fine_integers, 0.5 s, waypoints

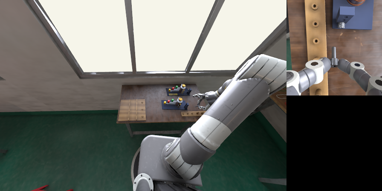R 496 -296 856, 4 28 -96, 100 4 5, 10, tips 0 -18 176, 30 97 176, 0 15 178, -30 97 176. Base. Camera 13 164 1596, 59 6 -81, 10 -100 0
49631,-29573,85621,-20382,-21456,-3446,952,0,-1769,17562,3034,9670,17592,0,1513,17781,-3034,9671,17592,0,0,0

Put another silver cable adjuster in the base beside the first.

50743,-27445,84245,-18095,-18907,-6726,0,0,-236,16978,3034,9634,17609,0,-782,16775,-3034,9635,17609,1,-2,-2
